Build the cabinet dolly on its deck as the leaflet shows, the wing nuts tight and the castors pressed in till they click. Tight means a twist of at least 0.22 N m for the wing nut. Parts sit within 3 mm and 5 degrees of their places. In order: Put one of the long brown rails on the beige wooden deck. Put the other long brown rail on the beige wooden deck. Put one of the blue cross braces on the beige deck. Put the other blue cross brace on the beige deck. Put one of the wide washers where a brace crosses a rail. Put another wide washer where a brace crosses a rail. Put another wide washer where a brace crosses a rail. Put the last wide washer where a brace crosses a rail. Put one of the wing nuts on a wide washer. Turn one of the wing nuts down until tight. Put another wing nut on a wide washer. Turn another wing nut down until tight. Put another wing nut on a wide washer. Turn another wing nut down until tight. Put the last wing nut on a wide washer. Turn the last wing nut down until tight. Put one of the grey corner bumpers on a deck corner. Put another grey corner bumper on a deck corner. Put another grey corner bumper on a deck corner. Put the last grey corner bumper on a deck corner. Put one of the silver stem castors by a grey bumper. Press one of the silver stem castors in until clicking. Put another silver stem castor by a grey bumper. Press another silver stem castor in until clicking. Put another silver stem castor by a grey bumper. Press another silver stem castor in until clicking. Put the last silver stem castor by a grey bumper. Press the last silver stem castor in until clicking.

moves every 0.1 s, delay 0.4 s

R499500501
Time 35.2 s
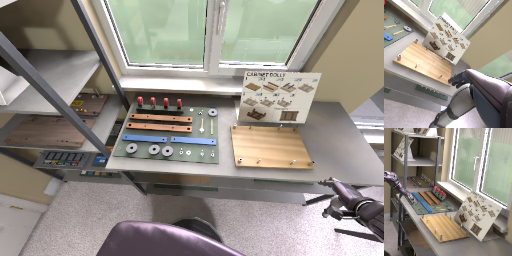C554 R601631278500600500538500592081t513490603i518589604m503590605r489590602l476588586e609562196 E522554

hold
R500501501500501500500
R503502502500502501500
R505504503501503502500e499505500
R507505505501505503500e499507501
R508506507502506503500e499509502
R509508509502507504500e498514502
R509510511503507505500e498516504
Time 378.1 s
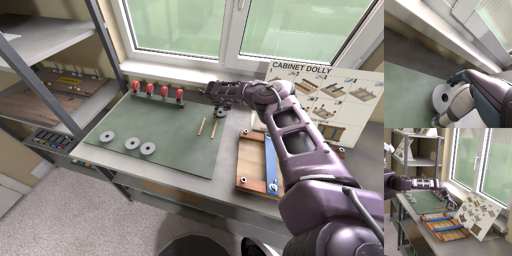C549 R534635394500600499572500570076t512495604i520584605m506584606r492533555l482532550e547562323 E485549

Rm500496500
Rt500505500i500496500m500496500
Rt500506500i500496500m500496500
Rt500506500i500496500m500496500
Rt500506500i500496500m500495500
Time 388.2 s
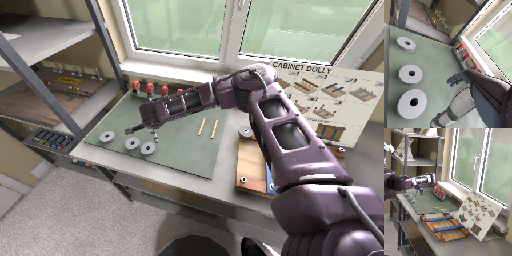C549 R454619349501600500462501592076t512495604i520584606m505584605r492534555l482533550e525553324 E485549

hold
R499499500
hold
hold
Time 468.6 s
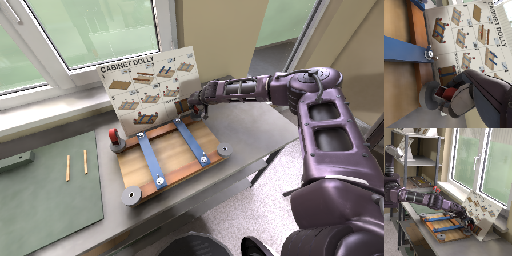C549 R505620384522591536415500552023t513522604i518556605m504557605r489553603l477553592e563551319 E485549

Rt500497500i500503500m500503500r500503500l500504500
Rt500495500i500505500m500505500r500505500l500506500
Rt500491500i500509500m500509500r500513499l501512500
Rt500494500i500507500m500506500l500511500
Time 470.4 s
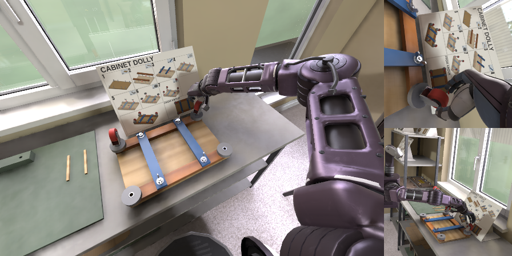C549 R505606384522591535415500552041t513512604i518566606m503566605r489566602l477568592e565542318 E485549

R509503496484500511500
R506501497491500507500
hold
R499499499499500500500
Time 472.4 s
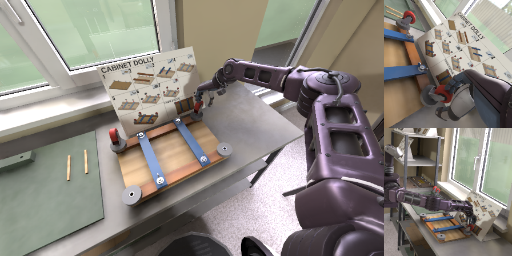C549 R511608383498600502415498552039t513512604i518564604m503564603r489566602l477568592e568552318 E485549

R499502503500500500500i500505502
Rm500506504
R498503502499500499500
Ri500499500
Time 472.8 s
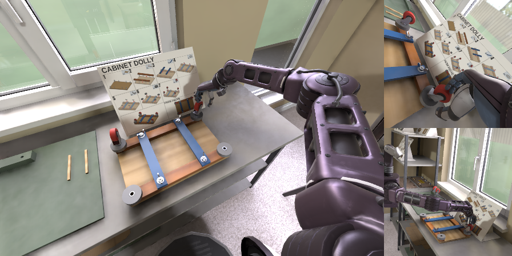C549 R511608383497600503415496552039t513512604i518564604m503563604r489566602l477568592e568552319 E485549

hold
Ri500498500m500501500
R499504498i500498500m501500500
R498495496500498498500i500497500
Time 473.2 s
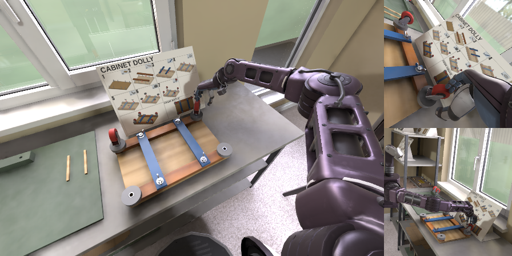C549 R511608383496600503415495553043t513512604i518568606m503568607r489566602l477568592e569552317 E485549

R497485494502497497500t500496500i500502500m501504499r500504500l500504500
R494481490505495497500i500504500m500504499r500505500l500503500
R493486486507493496500m500502499l500503500
R493493486507492496500l500502500
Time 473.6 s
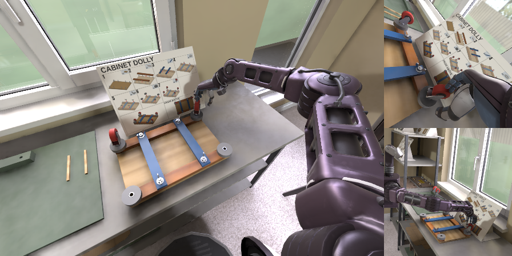C549 R511607383497600503415496552042t513512604i518566606m503568607r489566602l477568592e569552317 E485549

R494496489507493497500
R496498492504496498500
R498499496
hold
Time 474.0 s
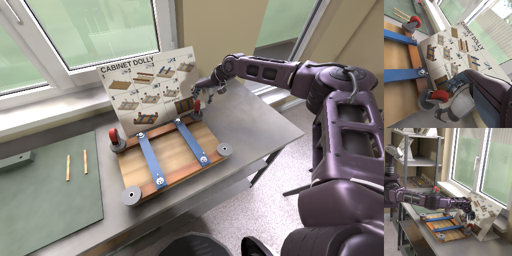C549 R509602379502599512410496544049t513509604i518570606m504571606r489571602l477572592e572547315 E485549

hold
hold
hold
B500501501
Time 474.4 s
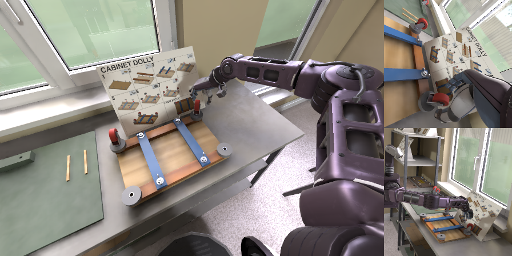C549 R508601377503599515409496540050t513509604i518570606m504571606r489571602l477573592e573547315 E485549

B500505503
B500513506
B500521509
B500528513
B499535517
B499543520
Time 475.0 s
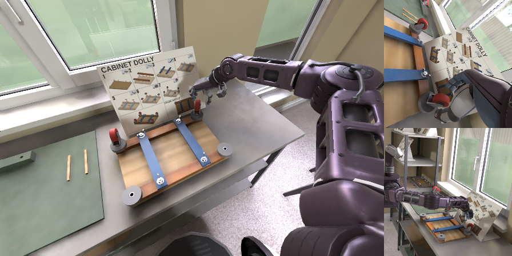C549 R507602377503599515409496540050t513509604i518570606m504571606r489571602l477573592e571547314 E485549

B499549523
B498555526
B498560529
B498564531
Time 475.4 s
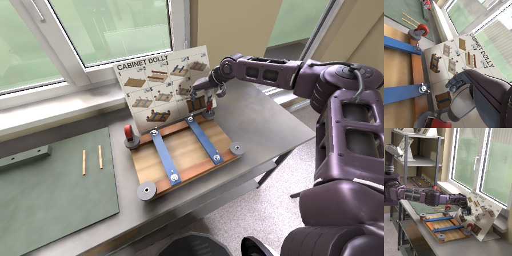C549 R507602377503599515409496540050t513509604i518570606m504571606r489571602l477573592e569547314 E485549

B498567532
B497571533
B497574535
B497575536
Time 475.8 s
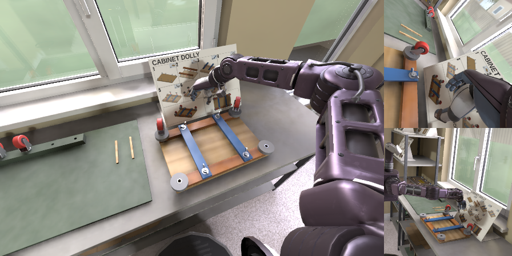C549 R507601377503599515409496540050t513509604i518570606m504571606r489571602l477573592e568547315 E485549

B497576536
B498575536
B498574535
B497572535
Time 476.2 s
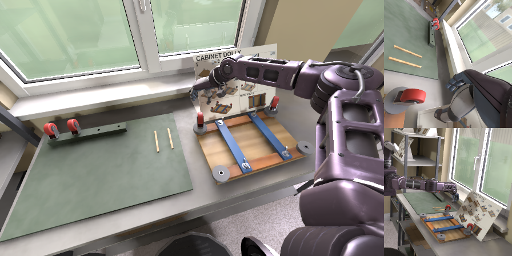C549 R508602377503599515409496540050t513509604i518570606m504571606r489571602l477573592e567547314 E485549

B497570533
B498565531
B498562529
B498557528
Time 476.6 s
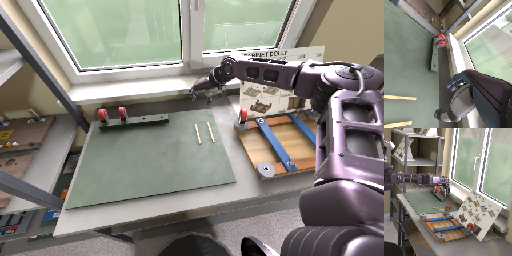C549 R508602377503599515409496540050t513509604i518570606m504571606r489571602l477573592e568547314 E485549

B499551525
B499544521
B499538518
B499532515
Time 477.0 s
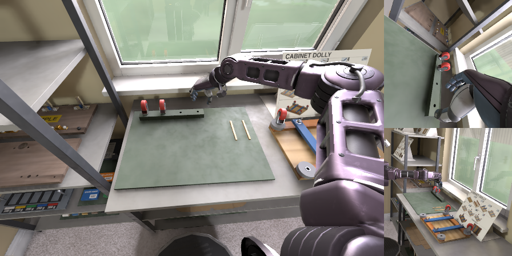C549 R508602377503599515409496540050t513509604i518570606m504571606r489571602l477573592e569547314 E485549

B500524511
B500517508
B500508504
hold
